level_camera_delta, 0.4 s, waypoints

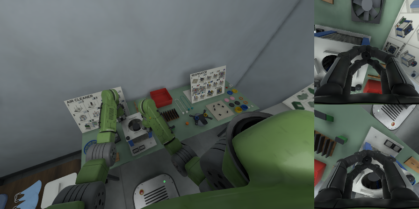R -52 710 346, 0 100 0, -56 0 -83, 0, tips 19 -4 145, 18 4 145, -18 6 145, -18 -4 145. L -266 710 420, 0 100 0, -59 0 80, 0, tips 19 3 146, 18 -5 147, -18 -3 145, -18 6 146. Base. Head -21 52. Camera 884, 0 79 62, 100 0 0

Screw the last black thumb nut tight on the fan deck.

R502500500500597500500t500524485i500467477m500467477r500533476 L501500500500597500500t500476485i500538473m500533476r500464474 B500500500
